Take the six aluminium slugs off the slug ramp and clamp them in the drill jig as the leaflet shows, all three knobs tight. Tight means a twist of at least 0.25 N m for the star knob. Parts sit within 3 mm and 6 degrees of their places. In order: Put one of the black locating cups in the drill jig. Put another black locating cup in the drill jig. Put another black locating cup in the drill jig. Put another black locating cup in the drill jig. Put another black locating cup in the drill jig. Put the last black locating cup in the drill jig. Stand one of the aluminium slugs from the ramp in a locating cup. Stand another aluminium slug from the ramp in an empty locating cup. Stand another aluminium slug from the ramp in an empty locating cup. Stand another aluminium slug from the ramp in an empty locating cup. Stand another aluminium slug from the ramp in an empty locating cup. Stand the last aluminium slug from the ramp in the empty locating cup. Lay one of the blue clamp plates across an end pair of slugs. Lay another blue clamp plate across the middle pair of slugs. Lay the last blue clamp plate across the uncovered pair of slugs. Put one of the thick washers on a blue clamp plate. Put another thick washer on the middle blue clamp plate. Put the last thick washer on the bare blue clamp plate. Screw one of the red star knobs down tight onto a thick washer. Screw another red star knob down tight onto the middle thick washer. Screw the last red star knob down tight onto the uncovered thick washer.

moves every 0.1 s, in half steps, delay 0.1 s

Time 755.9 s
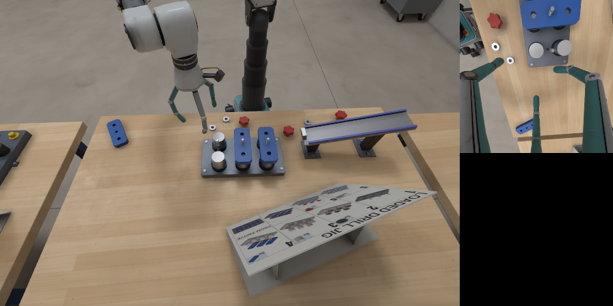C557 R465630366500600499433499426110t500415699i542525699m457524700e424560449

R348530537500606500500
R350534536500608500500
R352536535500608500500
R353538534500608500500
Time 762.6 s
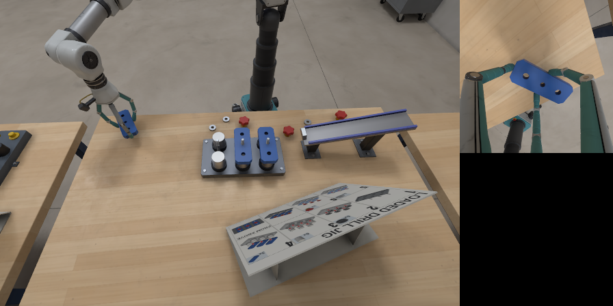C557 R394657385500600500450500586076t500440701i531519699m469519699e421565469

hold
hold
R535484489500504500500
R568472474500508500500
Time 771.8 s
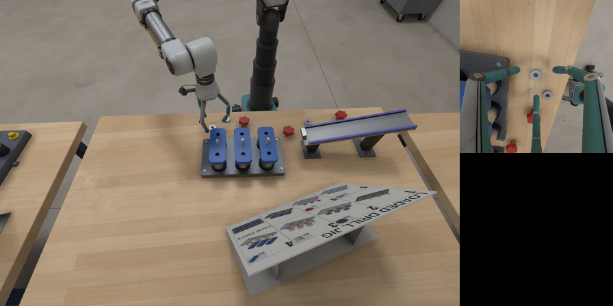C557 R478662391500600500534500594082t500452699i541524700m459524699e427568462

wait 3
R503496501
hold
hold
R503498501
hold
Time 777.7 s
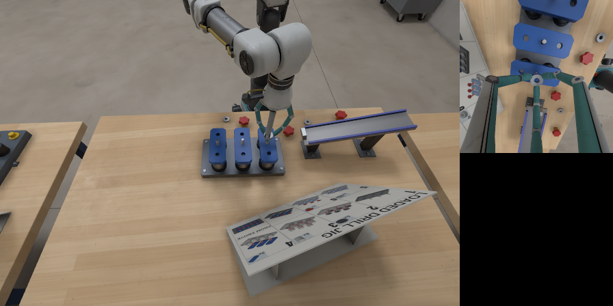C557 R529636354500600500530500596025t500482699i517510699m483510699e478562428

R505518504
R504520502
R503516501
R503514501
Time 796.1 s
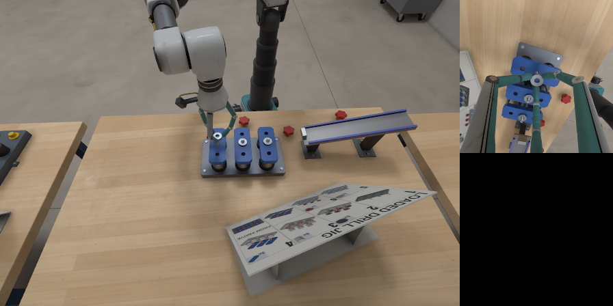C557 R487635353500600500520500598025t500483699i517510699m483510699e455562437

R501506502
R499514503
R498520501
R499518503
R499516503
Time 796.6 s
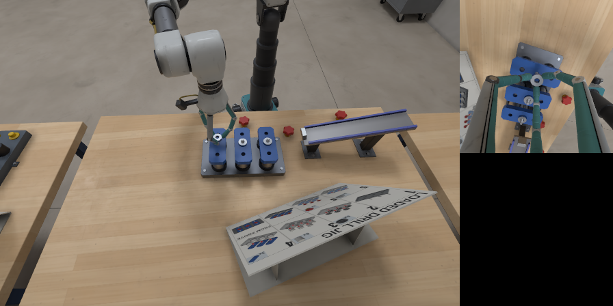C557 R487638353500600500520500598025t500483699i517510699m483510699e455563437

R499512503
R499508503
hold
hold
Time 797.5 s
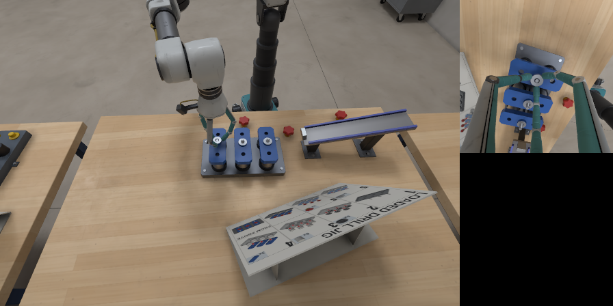C557 R486641353500600500520500598025t500483699i517510699m483510699e455564437

R503522505
R503516505
hold
hold
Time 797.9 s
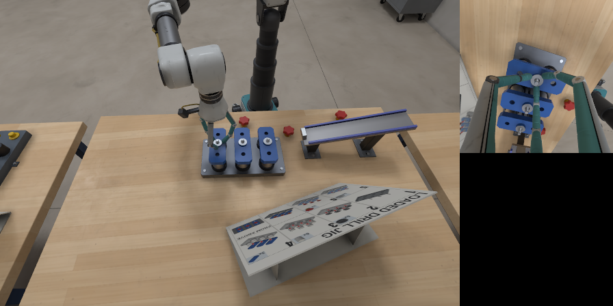C557 R486644353500600500520500598025t500483699i517510699m483510699e455566437

hold
R502500503500502500500t500506498i492495497m508496497
Rt500501500i500500501m500500501
Rt500499500i501501500m499500500
R501496506t500499500i501501500m499501500
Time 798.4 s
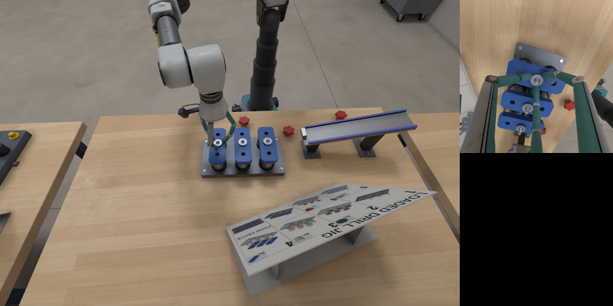C557 R486644353500600500521500598027t500481699i518510699m482510699e455566437

R506482515t500498500i502501500m498501500
R514466529t500498500i502502500m498501500
R531452554t500490500i508505500m492504500
R546450580500494500500t500484500i512507501m488507501e455480526
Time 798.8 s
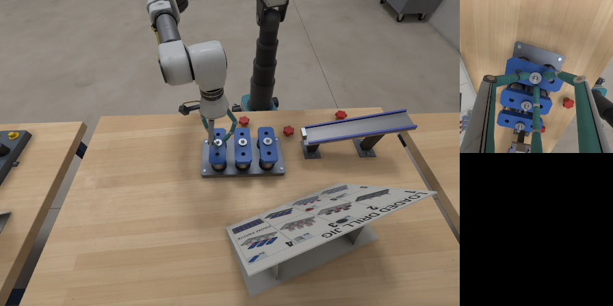C557 R488641356500600500521500598037t500476699i522513699m479512699e452565439

R556458592500466500500t500482500i515508500m485509500
R558470596500432500500t500484500i515508500m485509500
R554482589500404500500t500486500i514508500m486508500
R548488579502388499500
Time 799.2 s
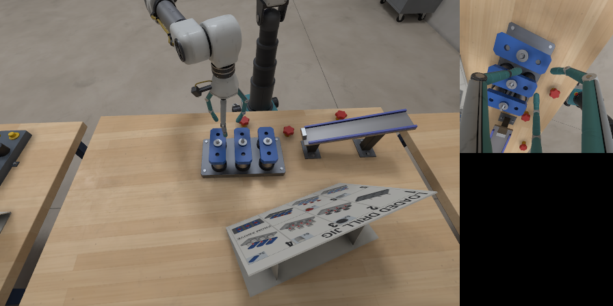C557 R496636370500600499494501600082t500452699i541524699m459524699e445562444

R542494568502380499500i504502500
R540498560503378501500
R537500555502378499500
R533502553500378500500
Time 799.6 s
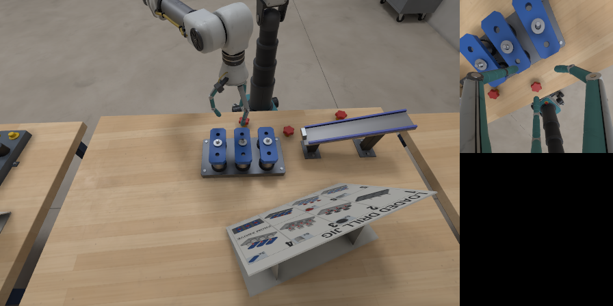C557 R502636380500600499435501576091t500448699i545526699m455526699e442562446

R529508550502376499500
R529516550500376500500
R528524548500376500500e492502507
R527528547500376500500
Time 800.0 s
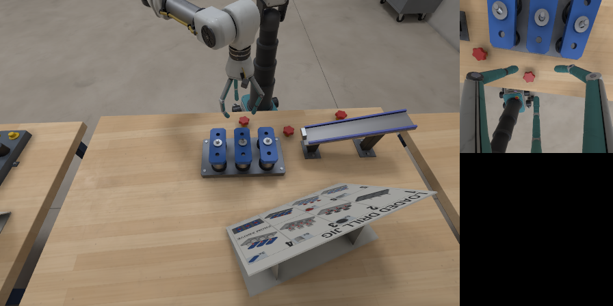C557 R506638387500600499402500520091t500448699i545526699m455526699e440563447

R523536544500378500500
R523544540500380500500
R520558535500384500500
R518566527500394500500
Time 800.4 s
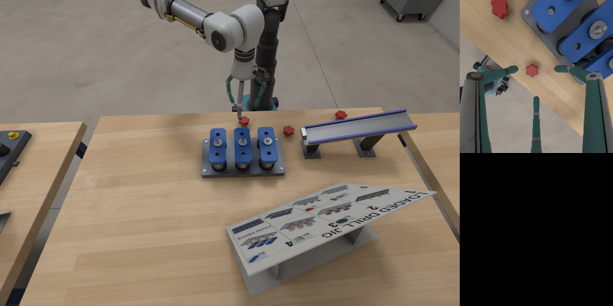C557 R510645393501600499410500456091t500448699i545526699m455526699e440564448

R511570519500420500500
R507564512500450500500
R502546508
R500524504500490500500
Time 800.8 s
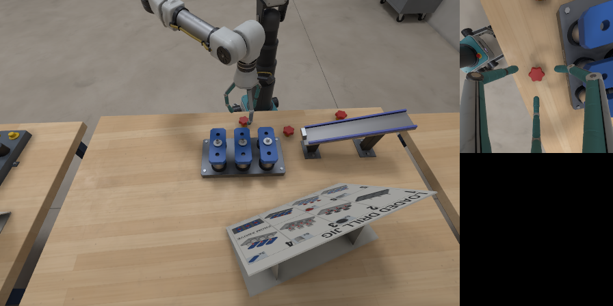C557 R511655395500600500431500428091t500448699i545526699m455526699e440568448

hold
hold
hold
hold
R500516500t500506500i495497500m505497500
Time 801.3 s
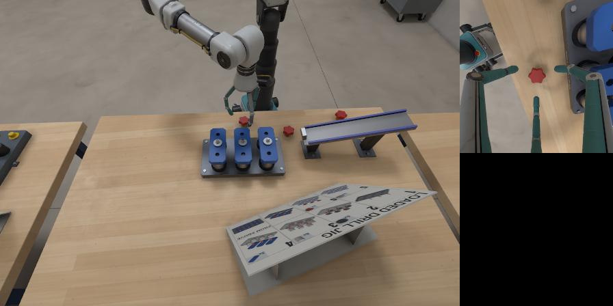C557 R511657395501600500432500426091t500448699i545526699m455526699e440569448

R499532498t500511500i490495500m510494500
R499542498t500512500i489494500m510494500
R500538500t500512500i490494500m510494500
R502524503500502500500t500512500i490494500m510494500
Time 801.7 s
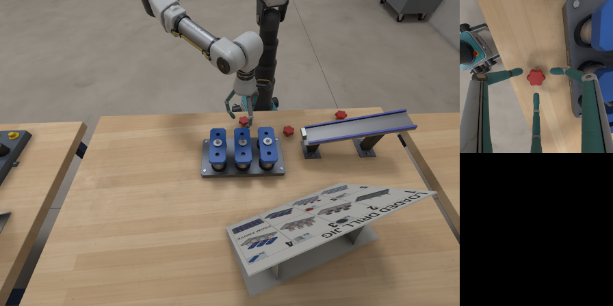C557 R510662395501600500432501427063t500463699i533519699m467519699e441571448

R504512502t500512500i490494500m510494500
Rt500512500i490494500m510494500
R502498503500500500500t500503499i496498499m504498499
R501498502500498500500t500508497i489494496m512493496
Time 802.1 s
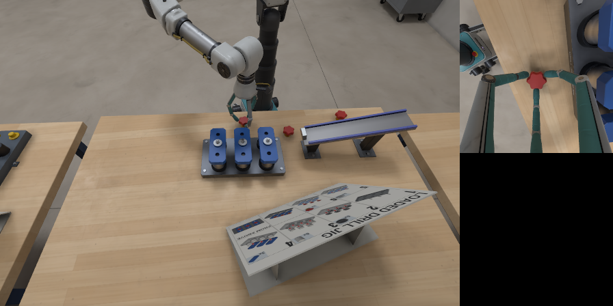C557 R511664395501600500432501427040t500474699i523513700m476514700e442571448

R501494502t500515495i480488493m521488492
R502480503t500519494i476486491m525485491
R502462503
R500438504
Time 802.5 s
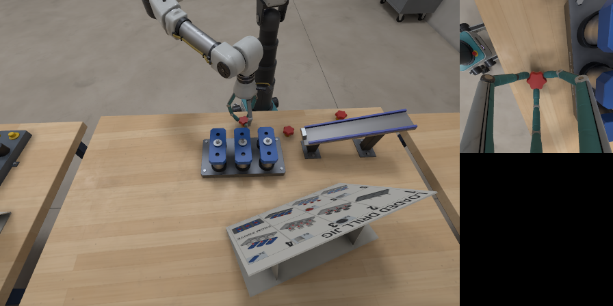C557 R511662395501600500432501426037t500476698i522513699m478513699e441571448

R499426503
R499438503
hold
R501482502
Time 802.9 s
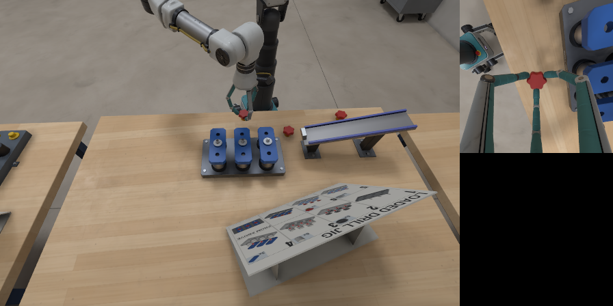C557 R510653395501600500432501426037t500476698i522513699m478513699e440568448

hold
hold
hold
R511464482500486500500
R521432460500470500500e528472472
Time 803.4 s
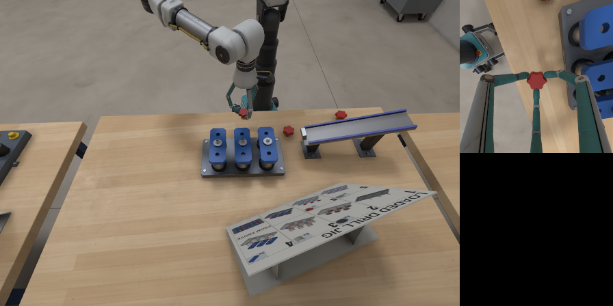C557 R510652395501600500432501426037t500476698i522513699m478513699e440567448

R539404427500448500500e550466455
R551396404498430501500
R557398386498416501500
R558402376498410501500
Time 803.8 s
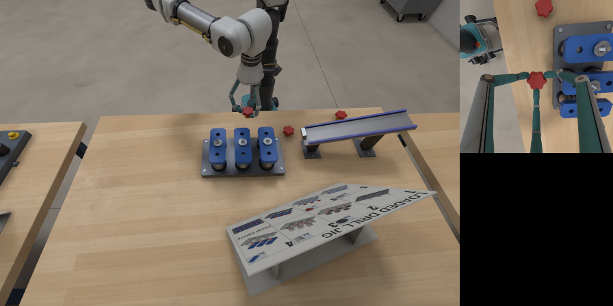C557 R516639383501600501455501411037t500476698i522513699m478513699e450562440

R559414371500412500500
R560430375500422500500
R551460392498438501500
R540490417498456501500
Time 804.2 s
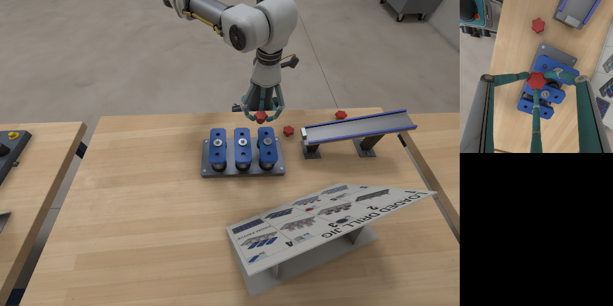C557 R525627363501600502499502400037t500476698i522513699m478513699e470557430

R523518448497474502500
R511534475
R503530494
hold
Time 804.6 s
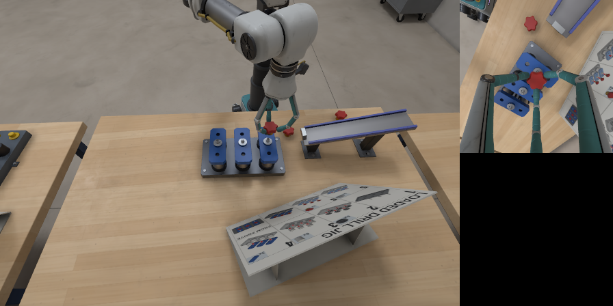C557 R529629354500600501514501401037t500476698i522513699m478513699e478558428

R501504502497500499500
hold
R502498503
Rt500517496i476486491m524485491
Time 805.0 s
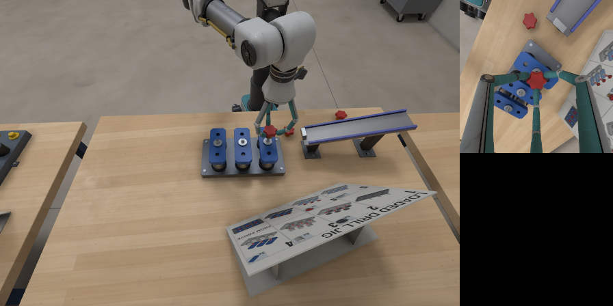C557 R529631354500600500514500401037t500476698i522513699m478513699e477559428

R500498504
R502504503
R501512502
R500518500
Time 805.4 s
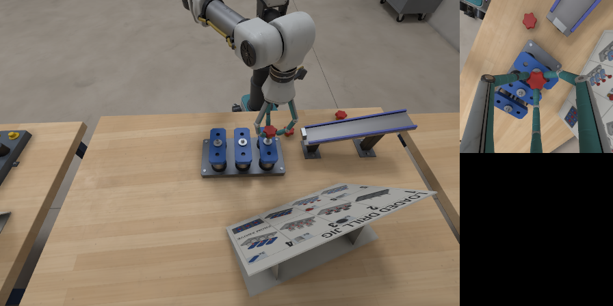C557 R529631354500600500514500401037t500476698i522513699m478513699e477559428

R500518500
R503516501
R503514501
hold
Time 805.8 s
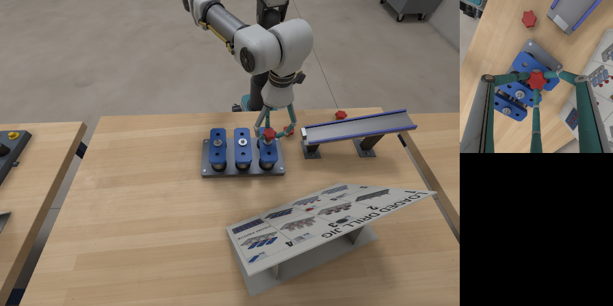C557 R529635354500600500514500401037t500476698i522513699m478513699e478560428

R502504503
hold
hold
hold
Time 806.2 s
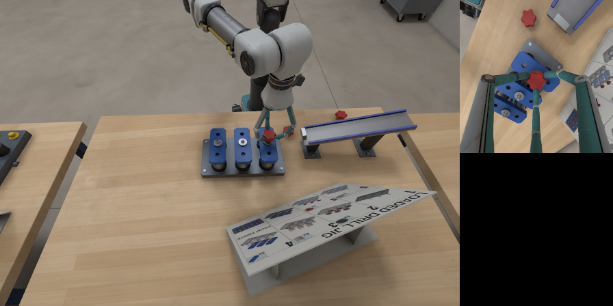C557 R529636354500600500514500401037t500476698i522512698m477512699e478561428

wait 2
R502496503500504500500
R502498503500512500500
R501502502500530500500
R501502502500554500500
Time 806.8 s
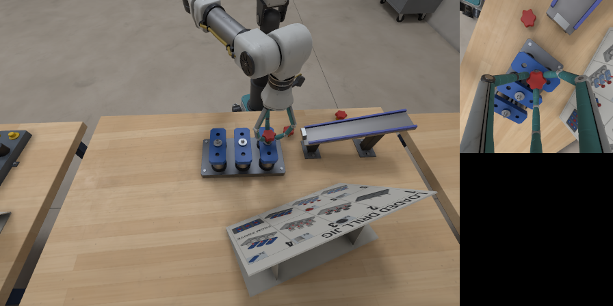C557 R529636354500600500511500401037t500476698i522512698m477512699e478561428

R501504502500588500500
R501504502500620500500
R501502502500642500500
R501502502500652500500
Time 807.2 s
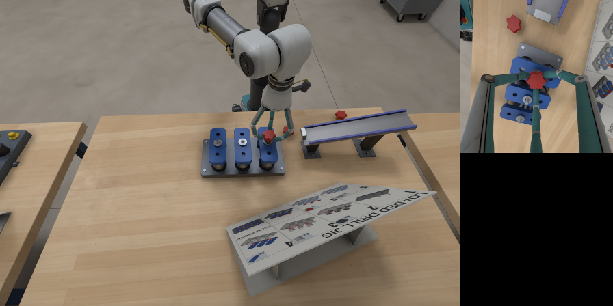C557 R529636354501600501465501406037t500476698i522512698m478512699e478561428

R501502502500656500500
R502502503500656500500
R502502503500656500500
R503502505500656500500
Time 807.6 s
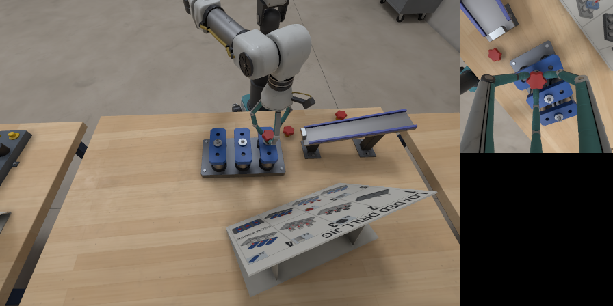C557 R529636354501600500407501462037t500476698i522512698m478513699e478562428

R503502505501656502500
R503502505501658502500
R503502505501658502500
R503502505500658500500
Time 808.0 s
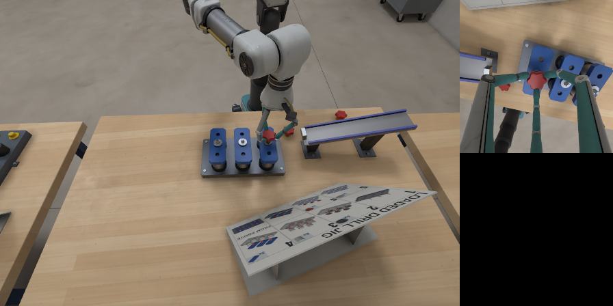C557 R529636354501600500410501543037t500476698i522512698m478513698e478562428

R501502506500656500500
R501502506500656500500
R501500506501656502500t500517495i474488492
R503500505501658502500
